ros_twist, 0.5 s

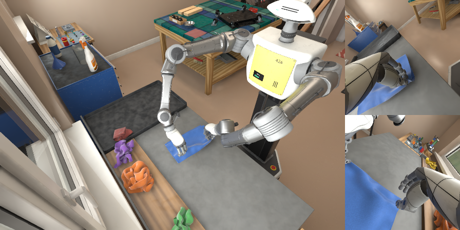R 650 -108 82, 0 0 -100, 4 100 0, 31, tips 15 27 134, 25 74 136, 6 74 135, -11 75 132. L 424 -78 42, 0 0 -100, 0 100 0, 0, tips 17 -44 135, 25 -58 135, 7 -56 137, -12 -51 132. Base. Camera 1027 448 1061, -37 -59 -72, -81 59 -7

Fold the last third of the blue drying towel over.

right_twist: {linear: {x: 0.000, y: 0.000, z: 0.000}, angular: {x: 0.00, y: 0.00, z: 0.00}}
right_gripper: {position: 0.031}
right_thumb: {thumb_x: 0.000, thumb_y: 0.000, thumb_z: 0.000}
right_index: {index_x: 0.000, index_y: 0.000, index_z: 0.000}
right_middle: {middle_x: 0.000, middle_y: 0.000, middle_z: 0.000}
right_ring: {ring_x: 0.000, ring_y: 0.000, ring_z: 0.000}
left_twist: {linear: {x: 0.001, y: -0.003, z: 0.014}, angular: {x: 0.00, y: 0.00, z: 0.00}}
left_gripper: {position: 0.000}
left_thumb: {thumb_x: 0.000, thumb_y: -0.001, thumb_z: -0.002}
left_index: {index_x: 0.000, index_y: 0.000, index_z: 0.000}
left_middle: {middle_x: 0.000, middle_y: 0.000, middle_z: 0.000}
left_ring: {ring_x: 0.000, ring_y: 0.000, ring_z: 0.000}
cmd_vel: {linear: {x: 0.000, y: 0.000}, angular: {z: 0.000}}
